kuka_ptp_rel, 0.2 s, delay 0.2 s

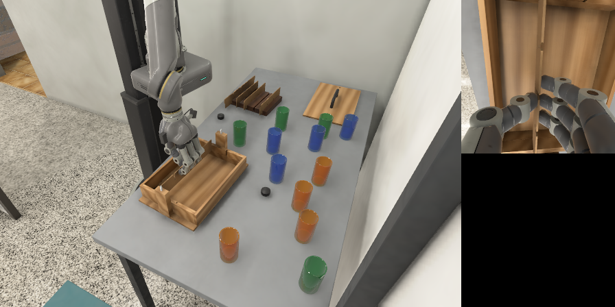R joints 28 19 -11 132 12 30 -72, 397 -237 81, 12 1 -99, 98 15 12, 0, tips 0 -11 175, 30 9 178, 0 9 178, -30 9 177. Torso joints 780. Base. Camera 968 -676 741, -49 57 -66, 76 65 0

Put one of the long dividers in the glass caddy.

PTP_REL {A1 0.03, A2 0.11, A3 0.04, A4 -0.06, A5 0.05, A6 -0.05, A7 -0.02}
